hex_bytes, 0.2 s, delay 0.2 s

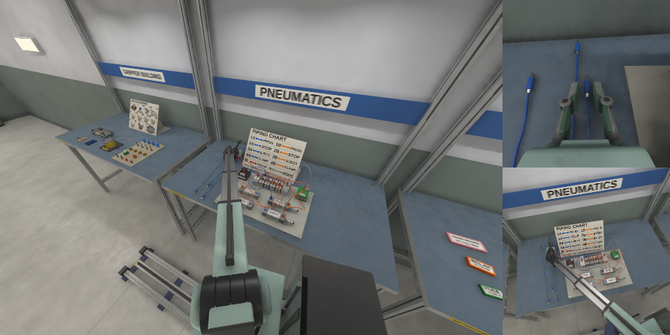R -77 832 1171, 36 58 74, 90 1 -44, 24. Base. Camera 852, 0 65 76, 100 0 0

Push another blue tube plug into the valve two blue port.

800800800800800800FFF800800800
